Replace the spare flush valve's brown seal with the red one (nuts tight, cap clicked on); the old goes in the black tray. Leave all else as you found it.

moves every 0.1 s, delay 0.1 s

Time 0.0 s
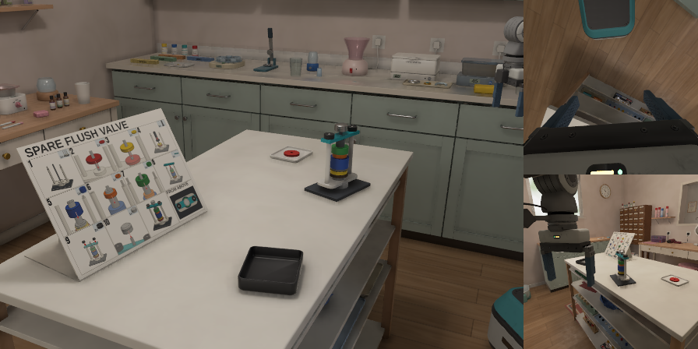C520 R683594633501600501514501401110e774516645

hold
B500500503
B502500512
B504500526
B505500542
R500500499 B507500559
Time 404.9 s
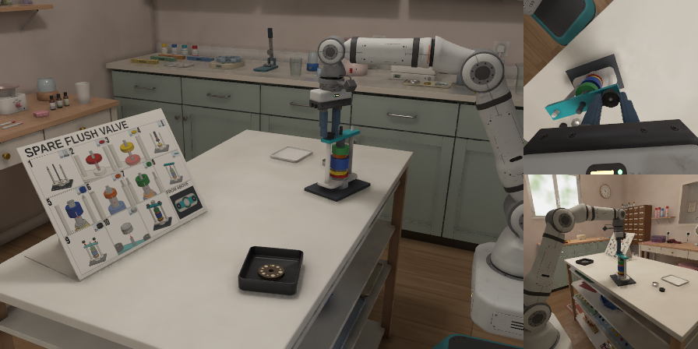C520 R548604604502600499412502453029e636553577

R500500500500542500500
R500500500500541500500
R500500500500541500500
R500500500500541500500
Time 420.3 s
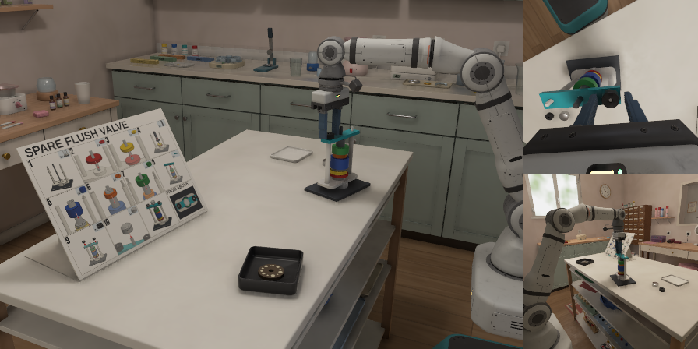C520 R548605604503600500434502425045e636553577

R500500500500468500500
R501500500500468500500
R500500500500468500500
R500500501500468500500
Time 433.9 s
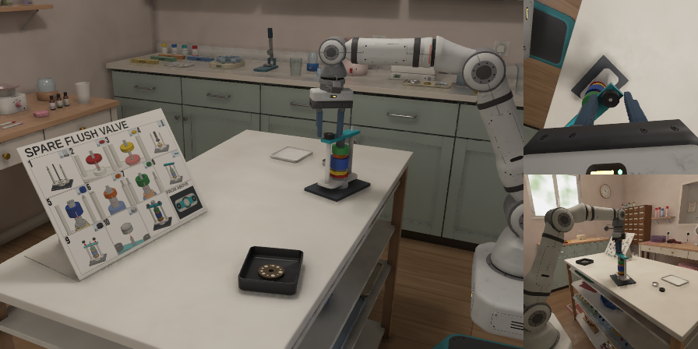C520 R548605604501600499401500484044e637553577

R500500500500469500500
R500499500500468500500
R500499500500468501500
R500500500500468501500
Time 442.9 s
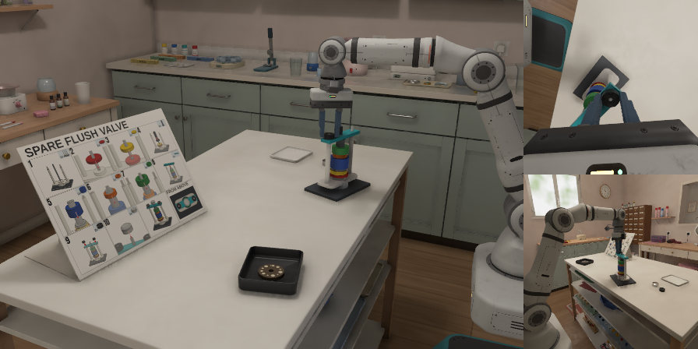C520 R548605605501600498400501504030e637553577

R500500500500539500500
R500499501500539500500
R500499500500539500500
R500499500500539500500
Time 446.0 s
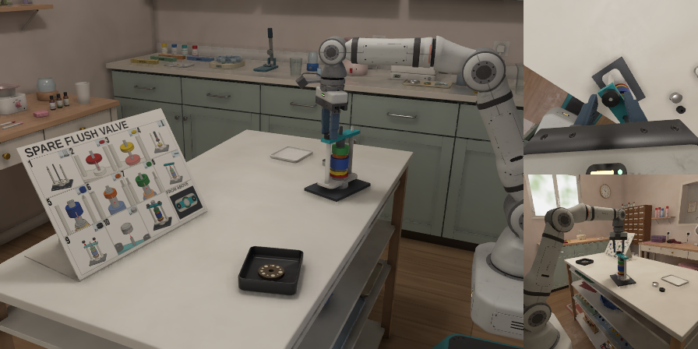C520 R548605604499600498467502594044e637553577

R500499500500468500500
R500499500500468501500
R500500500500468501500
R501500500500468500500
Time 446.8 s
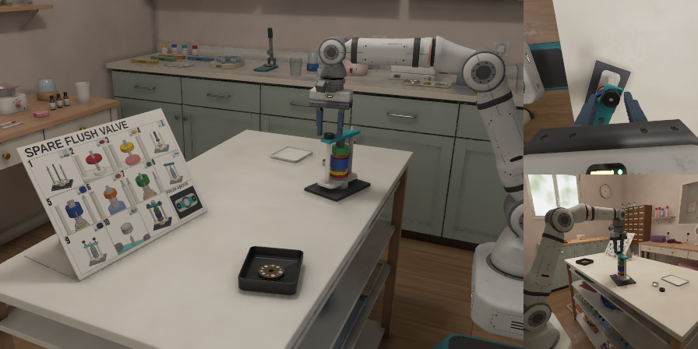C520 R548605605501600498405501530044e637553577

R501500499501468500500
R500500500501468500500
R500500500500468500500
R500500501500468500500
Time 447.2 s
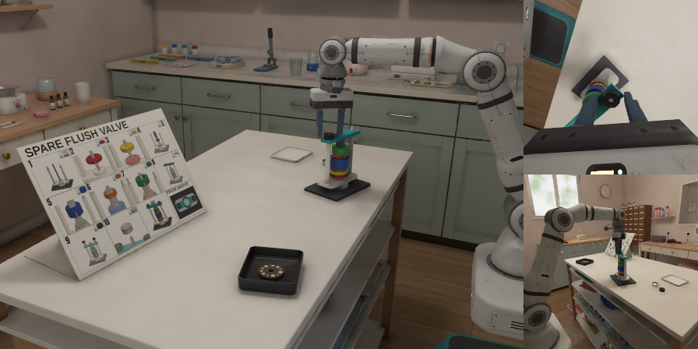C520 R548605604501600499401500484044e637553577

R500500500500468500500
R500499500500468500500
R500499500500468500500
R500500500500468501500
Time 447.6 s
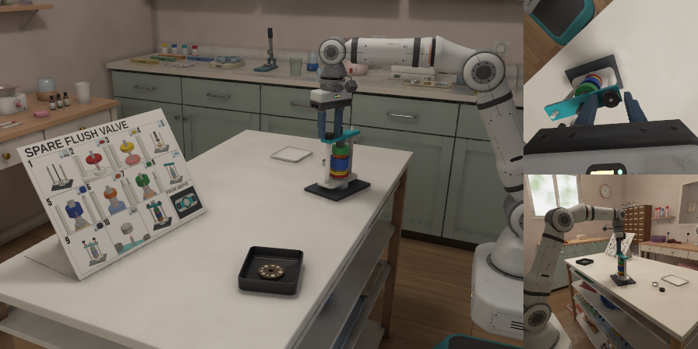C520 R548605604501600499419500441044e637553577

R500500500500469501500
R501500500500469500500
R501500500500468500500
R500500500500468500500
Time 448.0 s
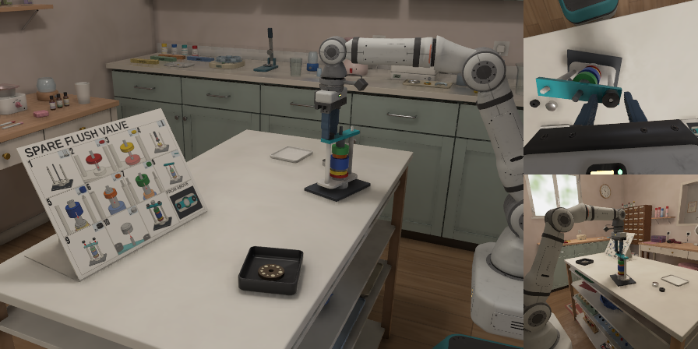C520 R548605604501600499453500412044e637553577

R500499500500468501500
R500500500501468500500
R500500501501468500500
R500500500500468500500
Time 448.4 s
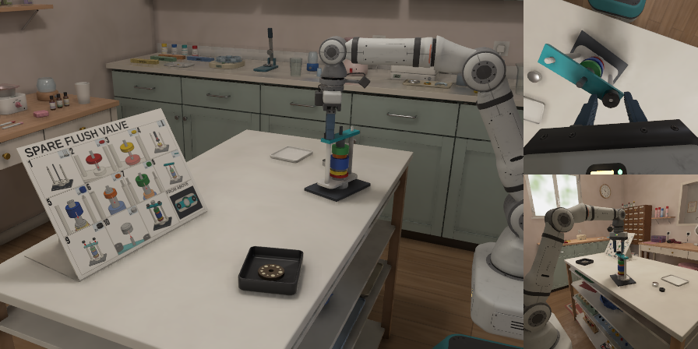C520 R548605604501600500498500400044e637553577

R500500500500475500500
R500499500500488500500
hold
R500500500
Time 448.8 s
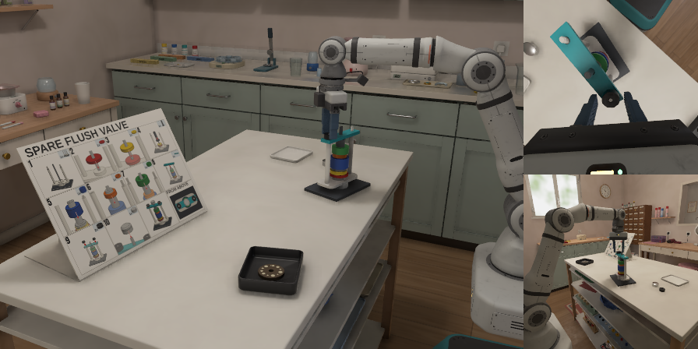C520 R548605604501600500526500404044e637553577

R501500499500500501500
hold
R500499500500500500500
hold
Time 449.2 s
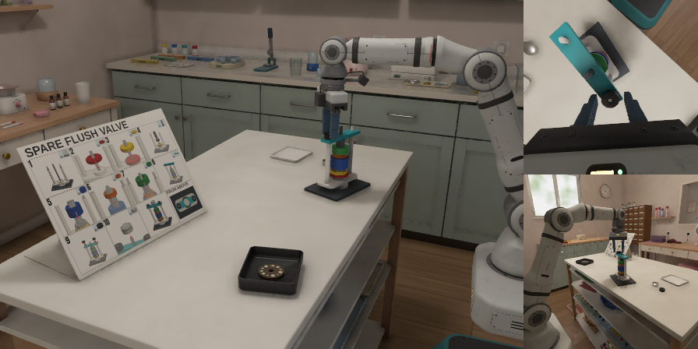C520 R548605604500600500527500404044e637553577

hold
hold
R500500500500500500494
hold
hold
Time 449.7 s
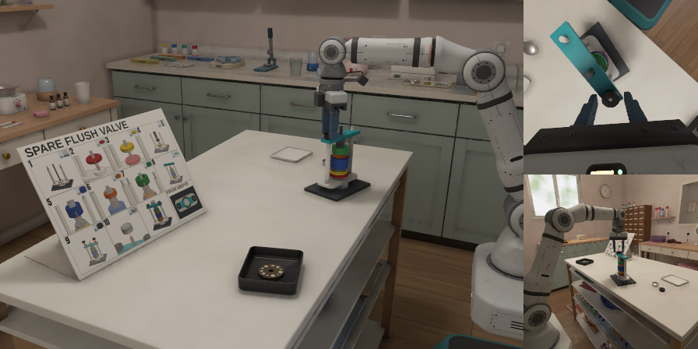C520 R548605604500600500526500404044e637553577

R501500500500500500494
R501500500500500500494
R500500500500500500494
R500500500500500500494
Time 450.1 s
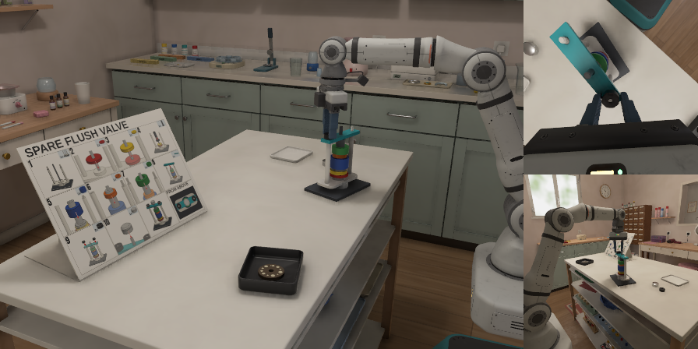C520 R548605604500600500526500404030e637553577

R500500500500500500494
hold
hold
R500500499500500500494
hold
hold
R500499500
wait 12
R500499500500509500500
R500499500500525500500
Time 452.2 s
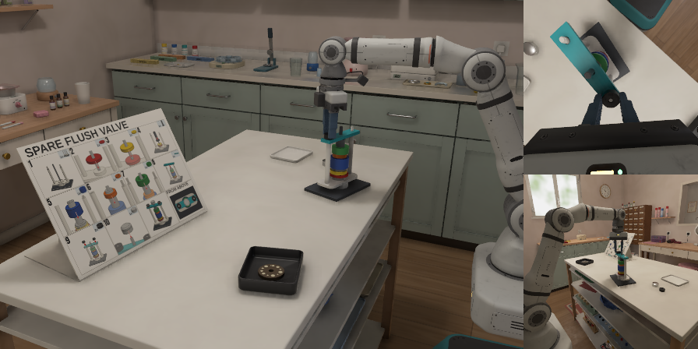C520 R548605604500600500526500403028e637553577

R500500500500538500500
R501500500500536500504
R501500500499526500500
R500500500499518499500
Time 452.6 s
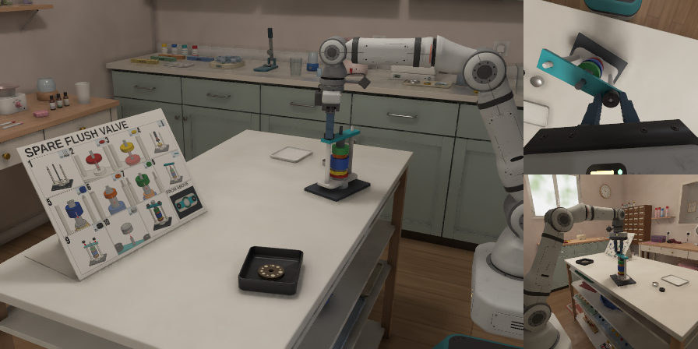C520 R548605604500600500481500402029e637553577

R500500500500514499500
R499500500500514500504
R500500500500514500500
R501500500500514500500
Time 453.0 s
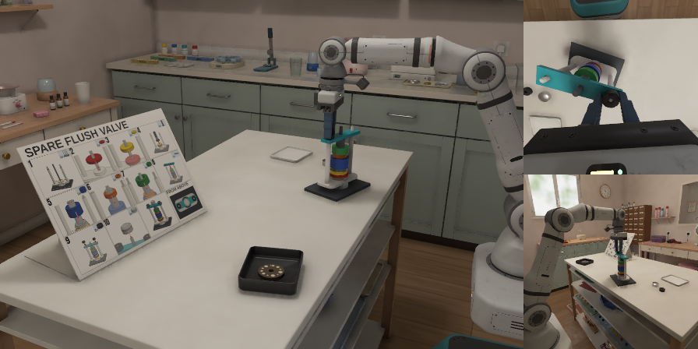C520 R548605604501600500461500408029e637553577

R501500500500515500500
R500500500500515500500
R500500500500521500500
R500500500500531500500
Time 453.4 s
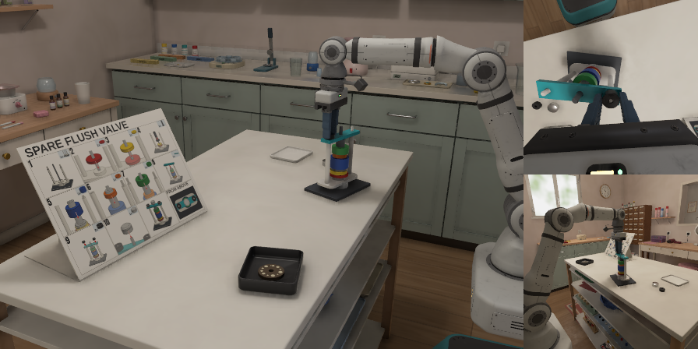C520 R548605604501600500443500418029e637553577

R500500500500538500500
R500500500499541500500
R500500500499542500500
R500500500499542500504
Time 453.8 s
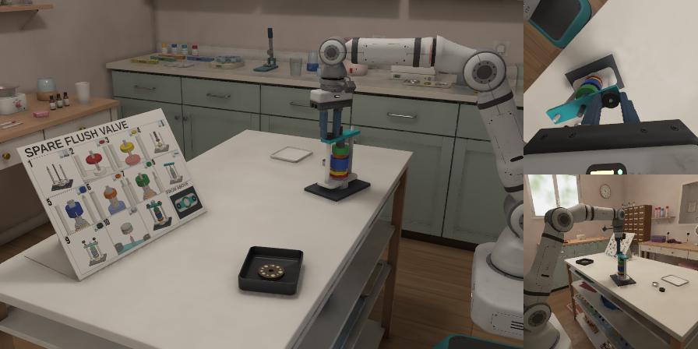C520 R548605604501600499409500459030e637553577

R500500500500484500500
hold
hold
hold
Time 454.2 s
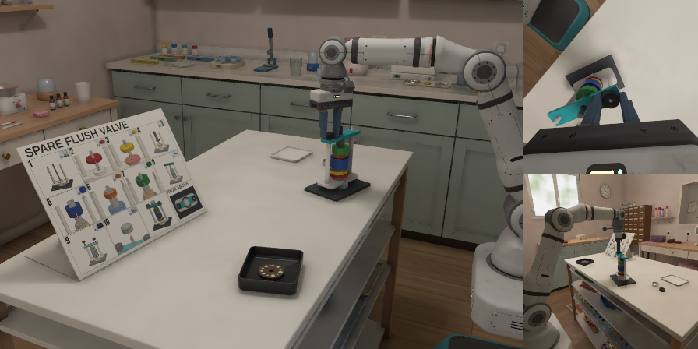C520 R548605604501600499411500454030e637553577

hold
R500500500500500500515
hold
hold
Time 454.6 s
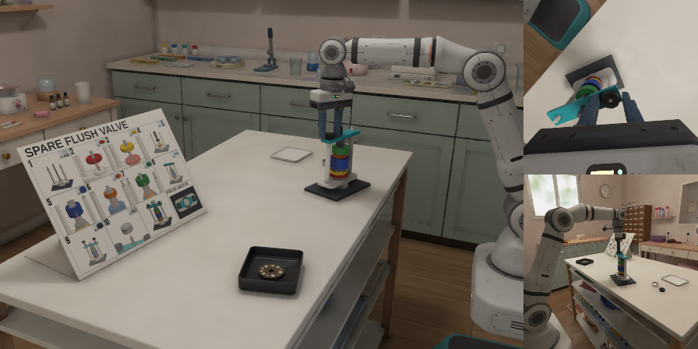C520 R548605604501600499411500454042e637553577

hold
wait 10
R500500500500493500500
R500500500500481500500
R500500500500472500500
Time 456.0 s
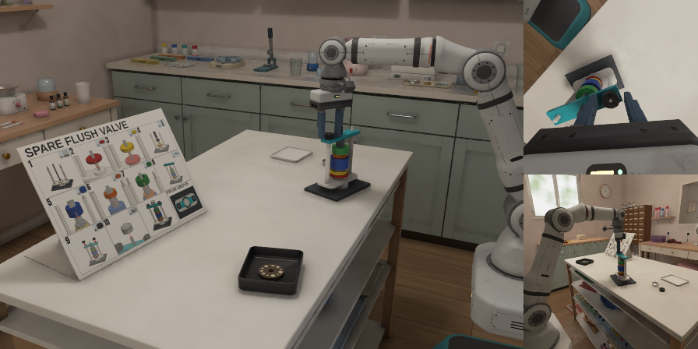C520 R548605604501600499413500451044e637553577

R500499500500468500500
R500499500500468501500
R500500501500468501500
R500500501500475500500
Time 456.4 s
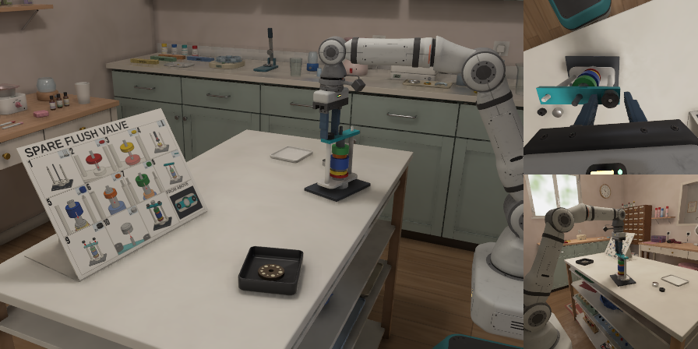C520 R548605604501600499442500419044e637553577

R499500500500487500500
hold
hold
hold
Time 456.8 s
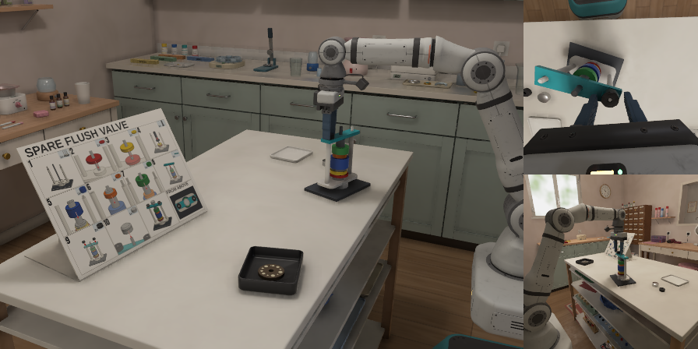C520 R547605604501600499462500407044e637553577

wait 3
R500500500500500500460
R500500500500500500460
R500500500500500500460
R500500500500500500465
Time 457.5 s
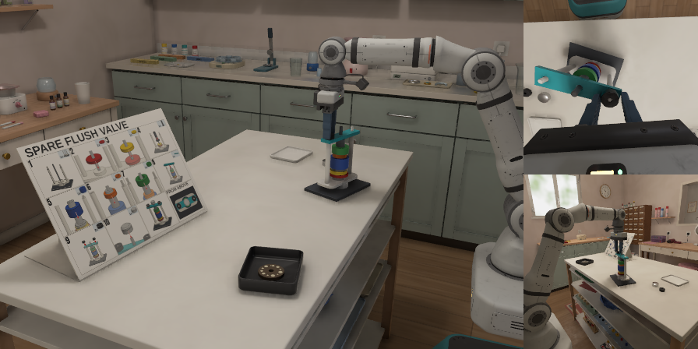C520 R547605604501600499462500408031e637553577

hold
hold
R500499499
hold
hold
R500499500
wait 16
R500499500500503500500
R500499500500507500500
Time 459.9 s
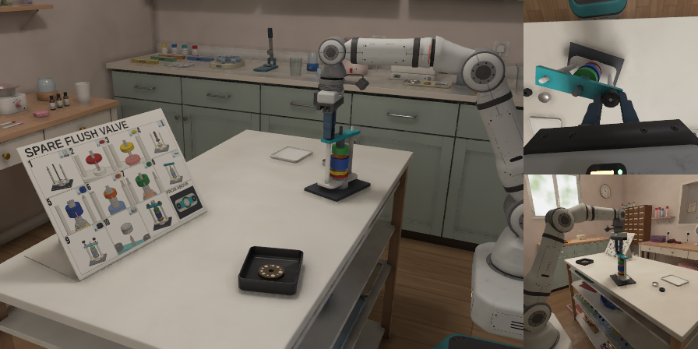C520 R548605604501600499462500408029e637553577

R500500500500511500500
R501500500500511500500
R501500500500509500500
R501500500500506500500
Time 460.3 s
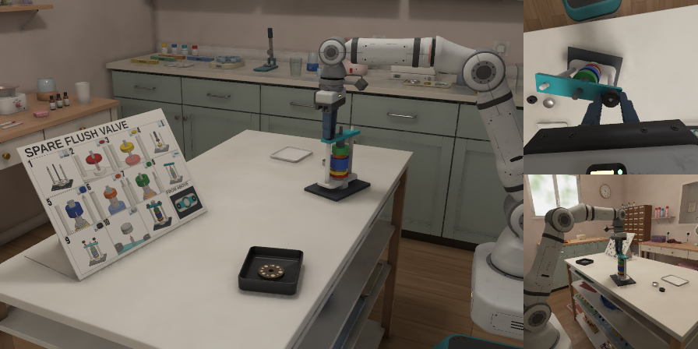C520 R548605604501600500451500413029e637553577

R500500500500505500500
R500500500500505499500
R500500500500505499500
R500500500500505500500
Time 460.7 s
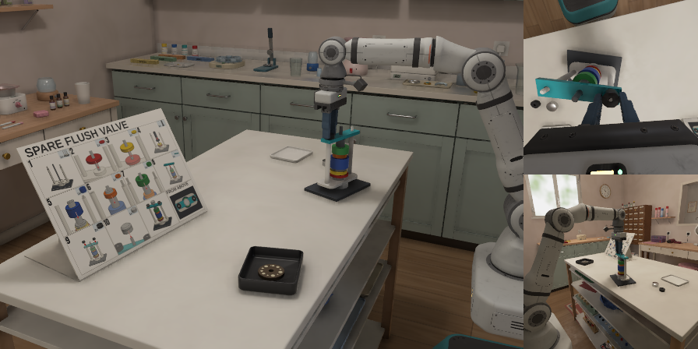C520 R548605604501600500446500416029e637553577

R500500500500505500500
R500500500500505500500
R500500500500507500500
R500500500500510500500
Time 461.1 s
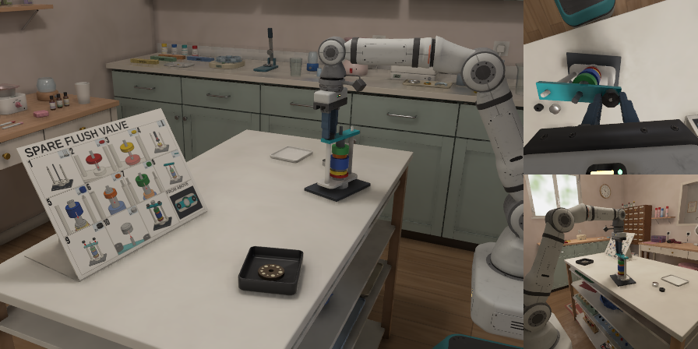C520 R548605604501600500442500419029e636553577

R500500500500512500500
R500500500500512500500
R501499500500512500500
R501499500499512500500
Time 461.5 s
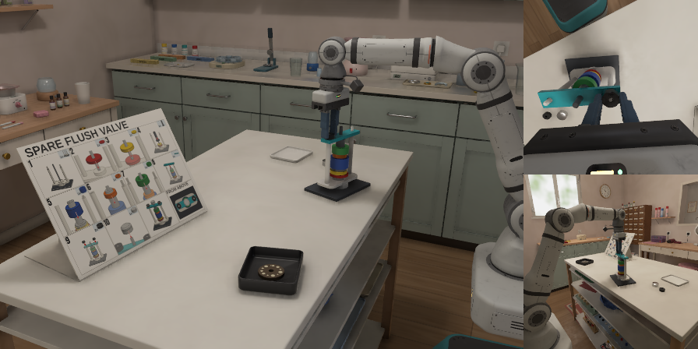C520 R548605604501600500430501429028e637553577

R500500500499512500500
R500500500500512500500
R500500500500513500500
R500500500500498500500
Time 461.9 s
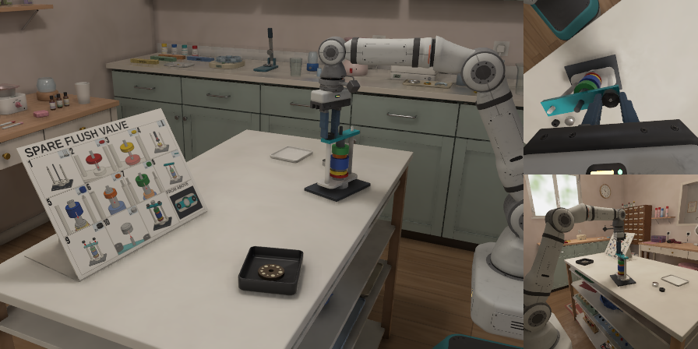C520 R548605604501600499420500440028e637553577

hold
hold
hold
hold
R500500500500499500516
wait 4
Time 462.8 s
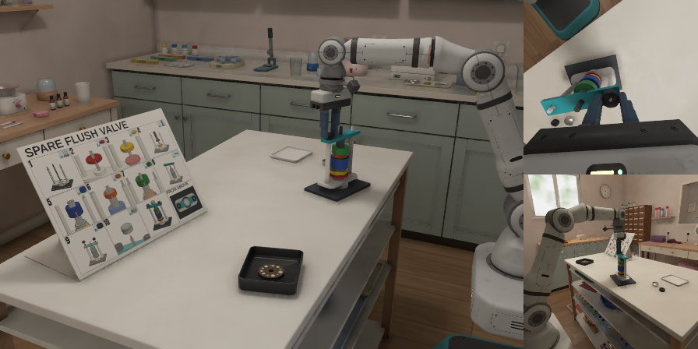C520 R548605604501600499422500438028e636553577

hold
hold
hold
hold
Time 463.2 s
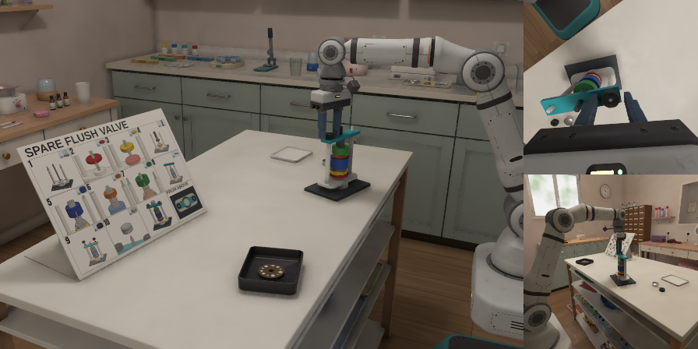C520 R548605604501600499422500437044e636553577

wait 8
R500494500
R500489500
R501486500
R501486500
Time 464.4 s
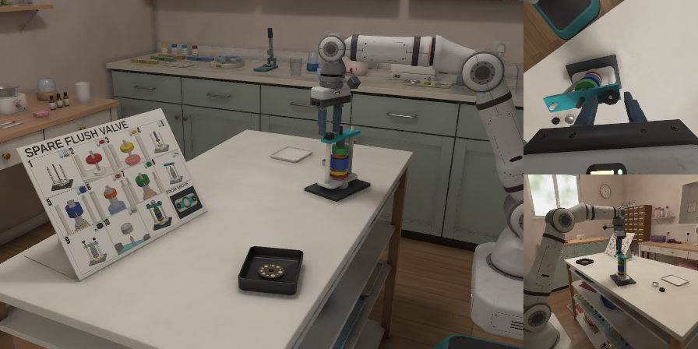C520 R548602604501600499422500437044e636553577

R500484503
R500483507
R501484515500496500500
R503486522500491500500
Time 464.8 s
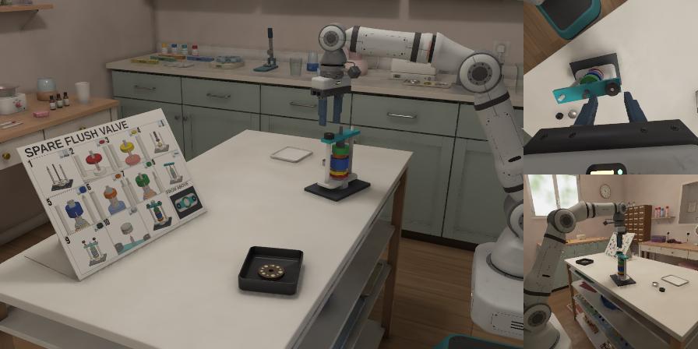C520 R548595606501600499422500437044e635554578

R505491528500487500500
R506494531500484500500
R506496531500483500500
R506498530500483500500
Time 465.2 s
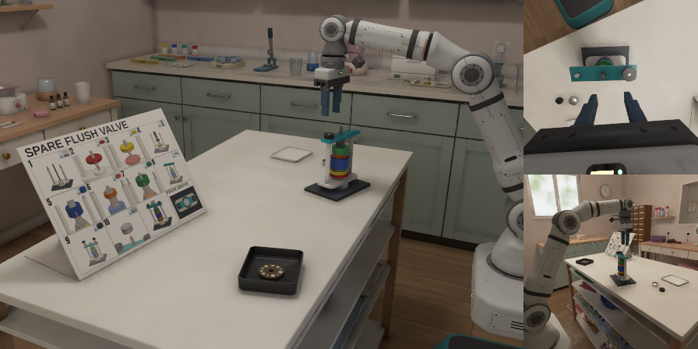C520 R550592618501600499437500423044e633555582

R506500530500483500500
R507500531501482500500
R508502532501482500500
R508502531500483500500
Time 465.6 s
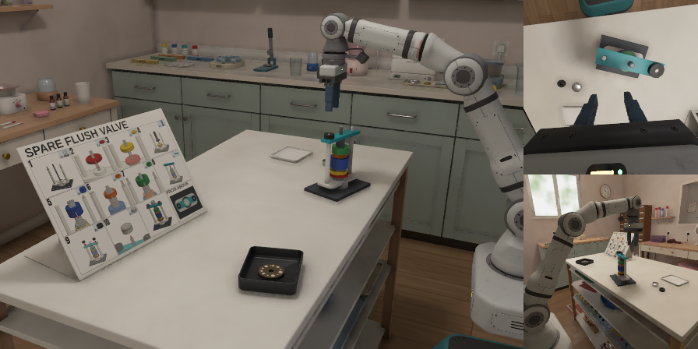C520 R552592631502600500459500409044e632558588

R508504531500483500500
R507506530500483500500
R507507529501482500500
R507509529501482500500
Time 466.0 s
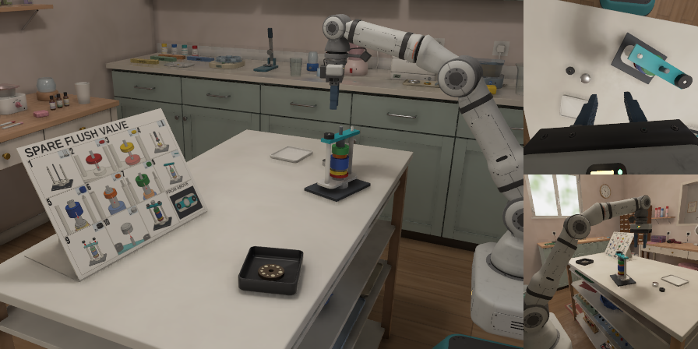C520 R556593643501600499482500402044e631560594

R507511529500483500500
R508511529500483500500
R508513528500483500500
R508514527501483500500
